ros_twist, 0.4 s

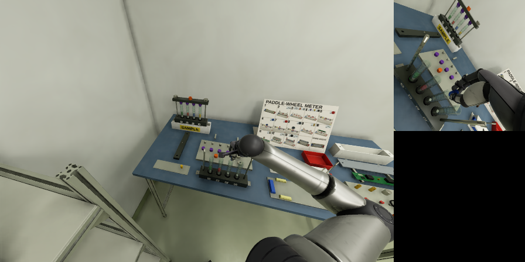R 408 -337 1039, 0 0 -100, 89 -46 0, 6, tips 12 31 105, 19 48 105, 5 50 104, -8 36 47. Base. Head -24 40. Camera 128 -37 1508, 70 -31 -64, -41 -91 0

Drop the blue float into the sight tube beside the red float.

twist: {linear: {x: 0.003, y: 0.003, z: -0.004}, angular: {x: 0.00, y: 0.00, z: 0.00}}
gripper: {position: 0.000}
thumb: {thumb_x: 0.000, thumb_y: 0.000, thumb_z: 0.000}
index: {index_x: 0.000, index_y: 0.000, index_z: 0.000}
middle: {middle_x: 0.000, middle_y: 0.000, middle_z: 0.000}
ring: {ring_x: 0.000, ring_y: 0.000, ring_z: 0.000}
cmd_vel: {linear: {x: 0.000, y: 0.000}, angular: {z: 0.000}}
head: {pan: 0.00, tilt: 0.00}
